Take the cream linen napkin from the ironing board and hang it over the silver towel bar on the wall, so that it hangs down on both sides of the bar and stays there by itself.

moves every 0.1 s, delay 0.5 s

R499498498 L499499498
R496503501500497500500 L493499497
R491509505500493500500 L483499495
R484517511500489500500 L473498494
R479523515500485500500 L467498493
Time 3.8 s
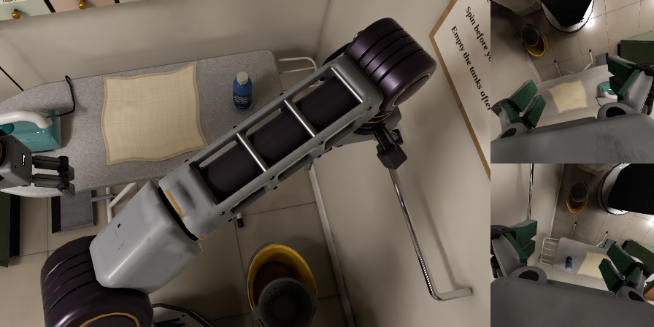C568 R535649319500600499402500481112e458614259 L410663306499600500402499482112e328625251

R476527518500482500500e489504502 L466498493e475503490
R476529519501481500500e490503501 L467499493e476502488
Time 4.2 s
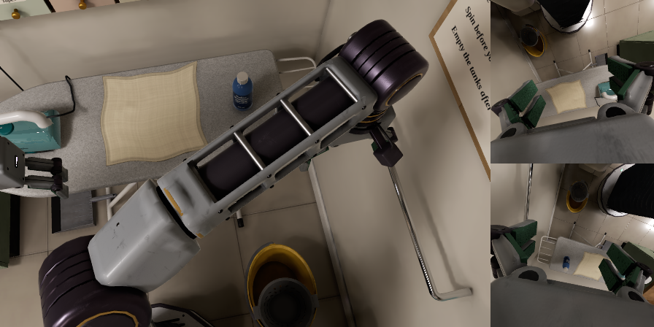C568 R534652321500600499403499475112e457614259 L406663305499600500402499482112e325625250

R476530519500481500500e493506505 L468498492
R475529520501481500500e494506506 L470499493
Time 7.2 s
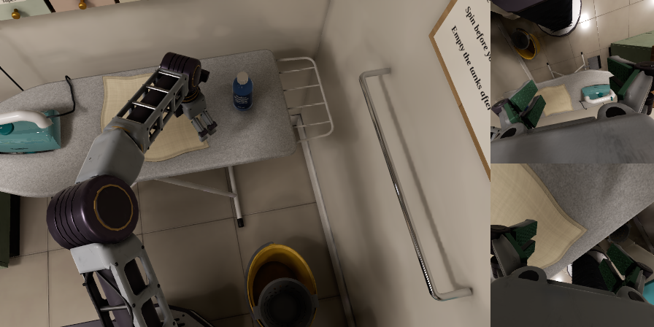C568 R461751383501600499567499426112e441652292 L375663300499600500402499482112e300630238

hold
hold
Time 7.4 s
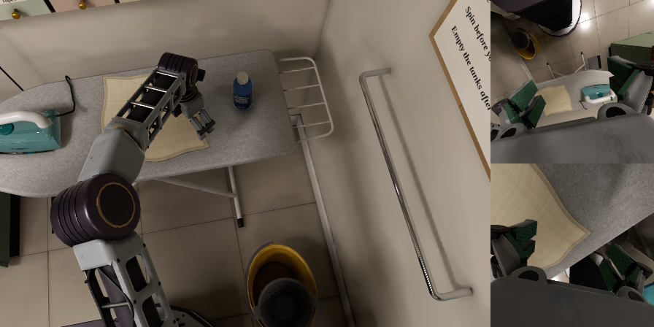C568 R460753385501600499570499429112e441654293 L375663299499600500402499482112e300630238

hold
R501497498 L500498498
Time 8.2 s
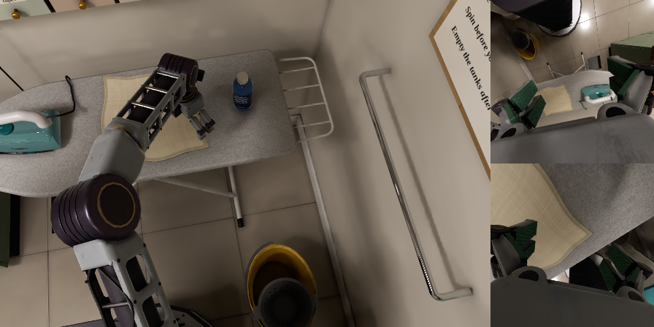C568 R460753385500600500571500429112e440655294 L375663299499600500402499482112e300630238

R501526495500500500460
R501533494500500500461 L500499499
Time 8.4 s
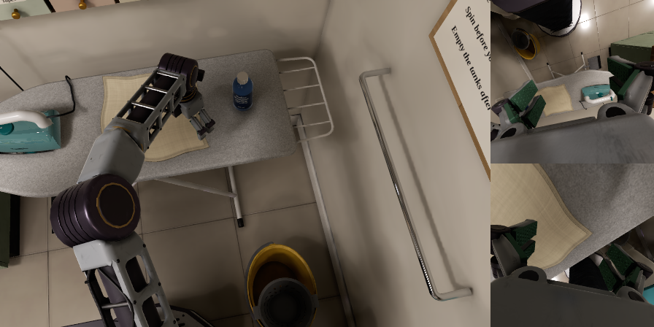C568 R460753385500600500571500429112e440654293 L375663299499600500402499482112e300630238

R500534494500500500476
R500529495
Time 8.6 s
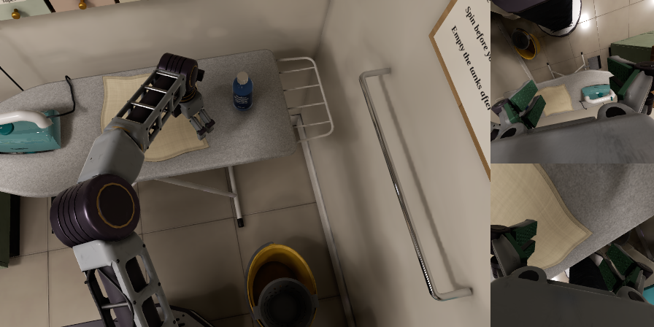C568 R460753385500600500571500429112e440654293 L376662299499600500402499482112e300630238

R500523497
R501517498
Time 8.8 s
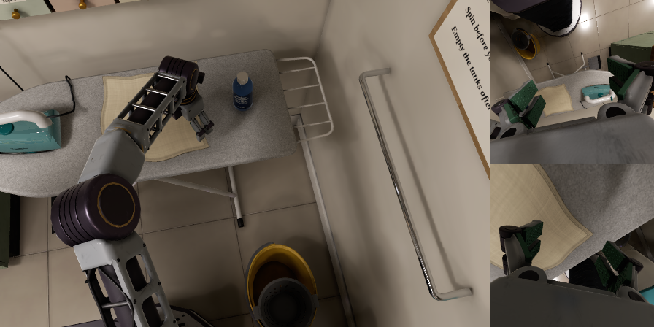C568 R460757384500600500571500429090e440655294 L376662299499600500402499482112e300630238

R500513498
R500506499
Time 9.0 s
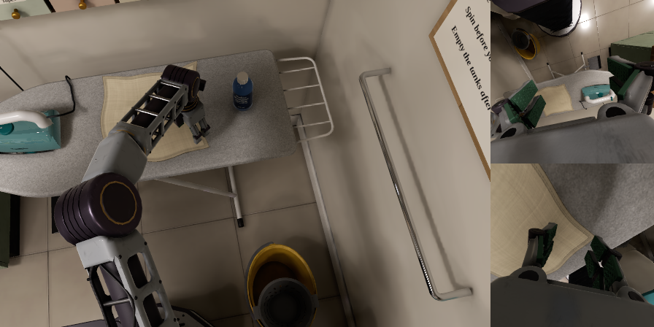C568 R460764383500600499571500429058e440658295 L375662299499600500402499482112e300630238

hold
R500501499500500500497
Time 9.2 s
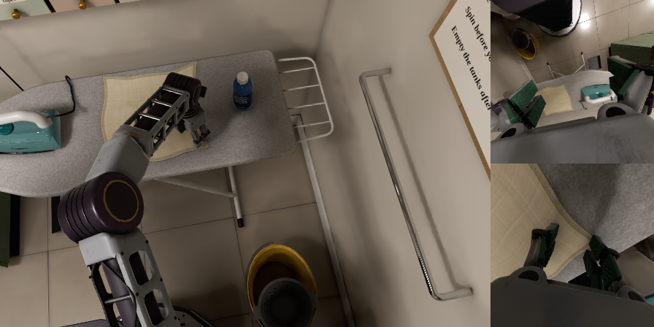C568 R460770383500600499571500429056e440662296 L375663299499600500402499482112e300630238

R500501499500500500509
hold
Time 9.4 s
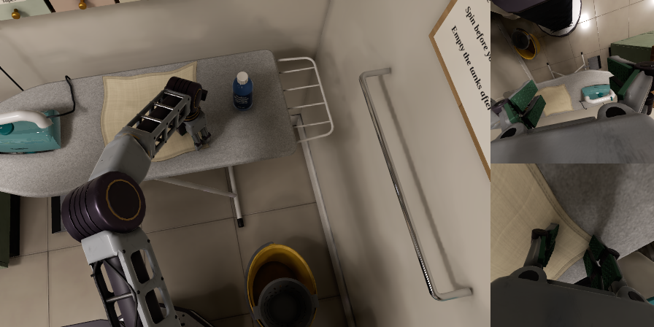C568 R460774382500600499571500429056e440664297 L375662299499600500402499482112e300630238

hold
R500501499501500500490
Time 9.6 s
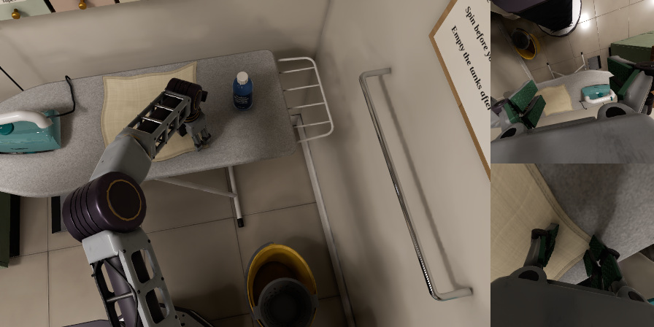C568 R460775382500600499571499429057e440665298 L375662299499600500402499482112e300630238

R499501499501500500490e495508501
R499501500500500500490e494510500
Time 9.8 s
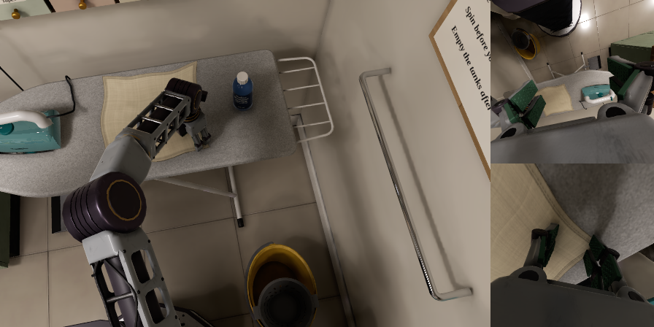C568 R460775382500600499571499429055e440665298 L375662299499600500402499482112e300630238

R497501501500500500490
R497501501500500500490
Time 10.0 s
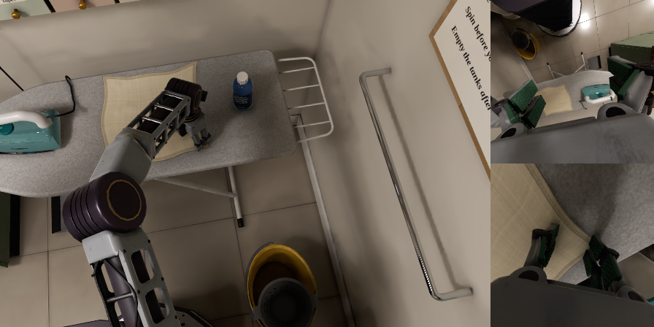C568 R460775382500600499571499429056e440665298 L375662299499600500402499482112e300630238

R498502500500500500490
R498502500501500500490
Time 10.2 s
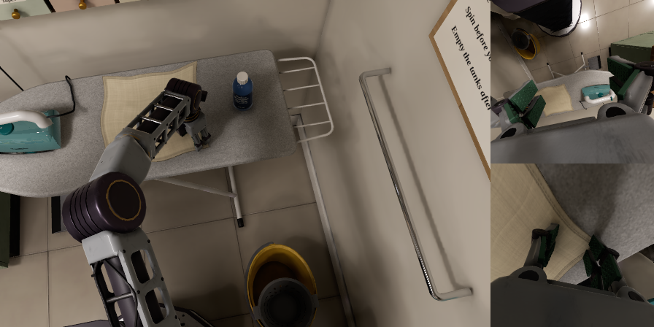C568 R460775382500600500571500429053e440665298 L375662299499600500402499482112e300630238

R498502499500500500490
R497503500500500500490
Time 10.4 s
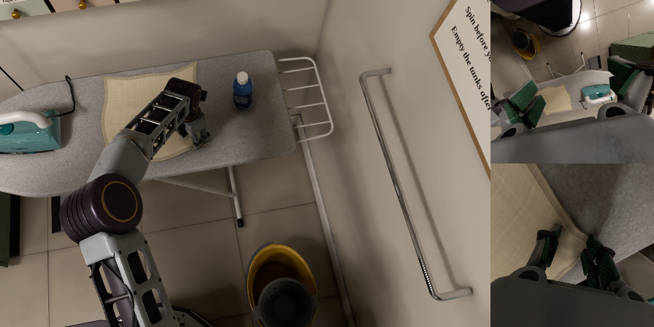C568 R460775383500600499571499429046e438666297 L375662299499600500402499482112e300629238

R497503500500500500490
R498503500500500500490
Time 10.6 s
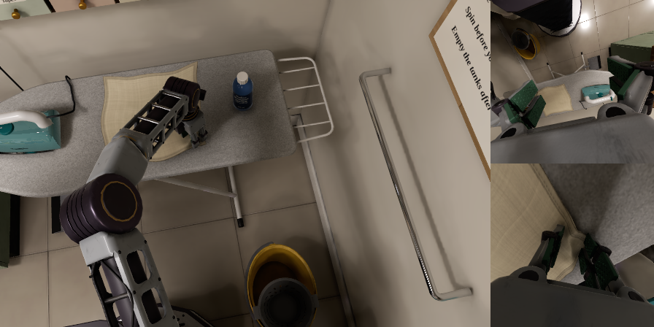C568 R459774383500600499571499429037e438667298 L375662299499600500402499482112e300629238

R499503499500500500492
R500503498500500500494
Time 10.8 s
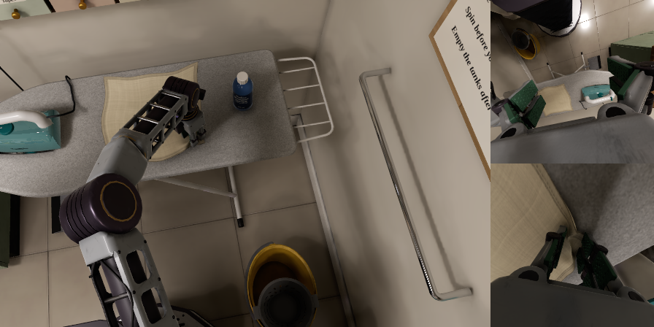C568 R459774384501600500571499429026e438667298 L375662299499600500402499482112e300629238

hold
R500502498
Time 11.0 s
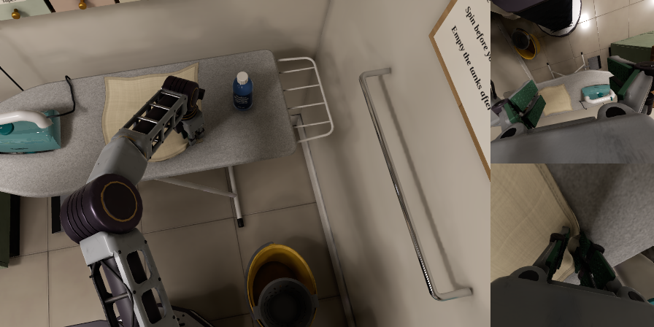C568 R458775384500600499571499429017e438667298 L375662299499600500402499482112e300629238

hold
R501495497501503500500
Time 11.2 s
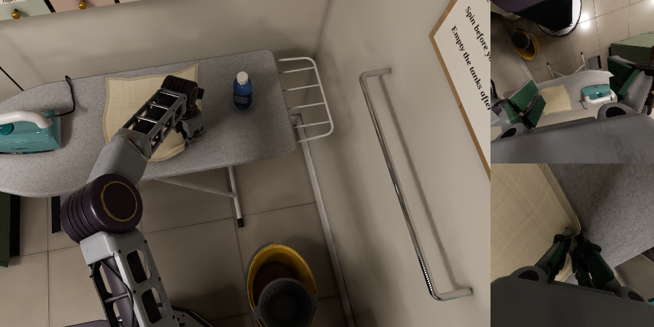C568 R458775384500600499571499430012e438668298 L375662299499600500402499482112e300629238

R504482496501507500500
R507464496500511500495
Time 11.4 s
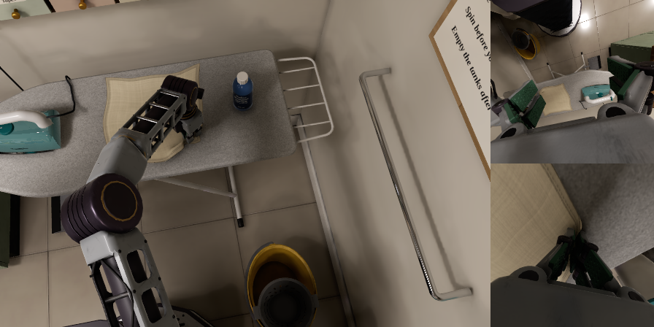C568 R458775384500600499571499430004e438668298 L375662299499600500402499482112e300629238

R510450495500515501500
R512444494500517500500
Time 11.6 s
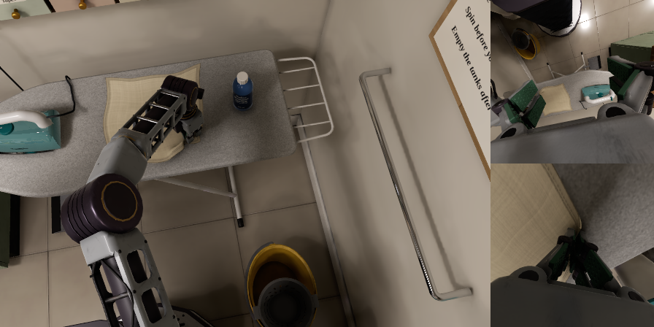C568 R458775384500600499571499430003e438668298 L375662299499600500402499482112e300629238

R513443493500518500500
R512443493499518500500e503479491
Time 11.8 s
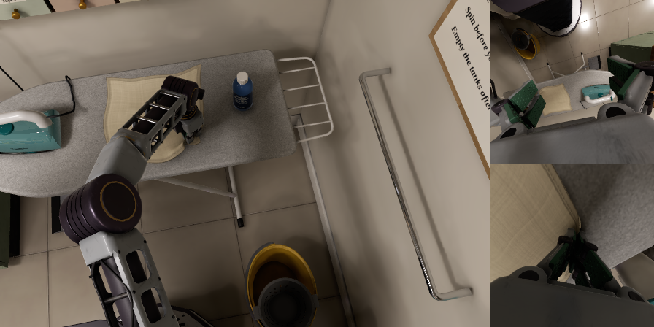C568 R458775384500600499570499429003e438667298 L375662299499600500402499482112e300629238

R512442494499518500500
R513443494500518500500
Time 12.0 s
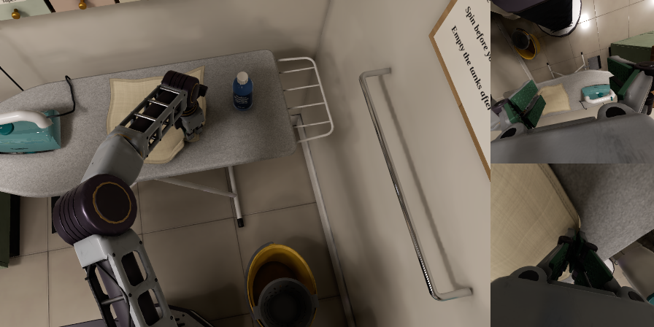C568 R460766383500600500562499422002e437664296 L375663300499600500402499482112e300629238

R515444493500518500500e507482492
R517444492501519500500e511479491
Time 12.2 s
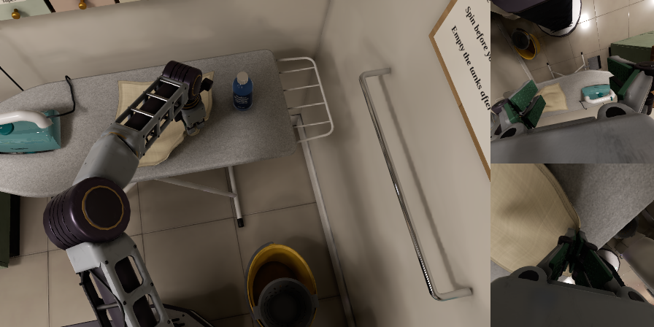C568 R462754382500600500552500415002e436658293 L375662299499600500402499482112e300629238

R520444492502519499500e512479490
R523446491503519498500e511479489
